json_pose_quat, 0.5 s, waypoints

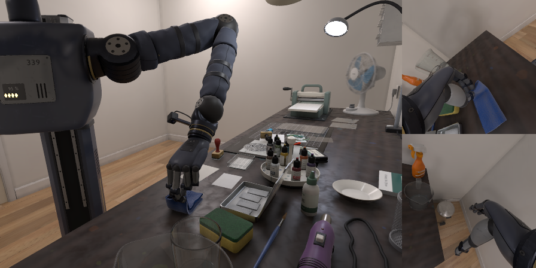R 506 89 326, 0 0 -100, 100 0 0, 96, tips 15 -12 123, 21 106 124, 4 106 125, -13 107 122, -28 104 102. L 296 347 48, 8 -7 -99, -75 65 -10, 0, tips 15 -39 123, 23 -55 125, 6 -54 124, -10 -43 56, -22 -42 51. Camera 803 294 336, -94 20 -27, 21 98 -3
{"right": {"position": [0.506, 0.089, 0.326], "rotation": [0.001, -0.707, -0.707, 0.001], "gripper": 0.096, "thumb": [0.015, -0.012, 0.123], "index": [0.021, 0.106, 0.124], "middle": [0.004, 0.106, 0.125], "ring": [-0.013, 0.107, 0.122], "little": [-0.028, 0.104, 0.102]}, "left": {"position": [0.296, 0.347, 0.048], "rotation": [0.022, -0.415, 0.908, -0.046], "gripper": 0.000, "thumb": [0.015, -0.039, 0.123], "index": [0.023, -0.055, 0.125], "middle": [0.006, -0.054, 0.124], "ring": [-0.010, -0.043, 0.056], "little": [-0.022, -0.042, 0.051]}}

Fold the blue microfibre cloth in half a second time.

{"right": {"position": [0.506, 0.090, 0.326], "rotation": [0.000, -0.707, -0.707, 0.000]}, "left": {"position": [0.264, 0.375, 0.055], "rotation": [0.054, -0.412, 0.901, -0.123], "thumb": [0.016, -0.046, 0.121], "index": [0.023, -0.052, 0.124], "middle": [0.006, -0.052, 0.123], "little": [-0.021, -0.041, 0.051]}}
